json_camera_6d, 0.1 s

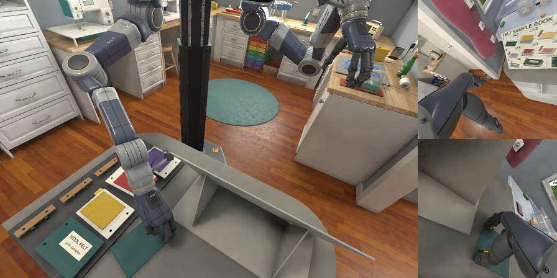R -148 258 558, -20 80 57, 71 51 -48, 73, tips 14 1 125, 23 93 125, 6 86 125, -10 40 65, -22 39 59. L 390 -198 571, -7 72 69, -21 -68 70, 96, tips 15 12 123, 21 -106 124, 4 -106 125, -13 -107 122, -28 -104 102. Base. Camera 597, 7 -72 -69
{"right": {"position": [-0.148, 0.258, 0.558], "rotation": [0.673, -0.308, 0.673, 0.713, 0.514, -0.477], "gripper": 0.073, "thumb": [0.014, 0.001, 0.125], "index": [0.023, 0.093, 0.125], "middle": [0.006, 0.086, 0.125], "ring": [-0.010, 0.040, 0.065], "little": [-0.022, 0.039, 0.059]}, "left": {"position": [0.390, -0.198, 0.571], "rotation": [-0.974, 0.095, -0.204, -0.213, -0.685, 0.697], "gripper": 0.096, "thumb": [0.015, 0.012, 0.123], "index": [0.021, -0.106, 0.124], "middle": [0.004, -0.106, 0.125], "ring": [-0.013, -0.107, 0.122], "little": [-0.028, -0.104, 0.102]}, "base": [0.000, 0.000, 0.000]}

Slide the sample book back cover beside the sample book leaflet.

{"right": {"position": [-0.148, 0.258, 0.559], "rotation": [0.671, -0.310, 0.673, 0.713, 0.518, -0.473], "gripper": 0.056, "thumb": [0.015, 0.017, 0.125], "index": [0.023, 0.083, 0.126], "middle": [0.006, 0.083, 0.125], "ring": [-0.010, 0.040, 0.062], "little": [-0.020, 0.039, 0.057]}, "left": {"position": [0.390, -0.198, 0.570], "rotation": [-0.974, 0.096, -0.204, -0.213, -0.684, 0.697], "gripper": 0.096, "thumb": [0.015, 0.012, 0.123], "index": [0.021, -0.106, 0.124], "middle": [0.004, -0.106, 0.125], "ring": [-0.013, -0.107, 0.122], "little": [-0.028, -0.104, 0.102]}, "base": [0.000, 0.000, 0.000]}
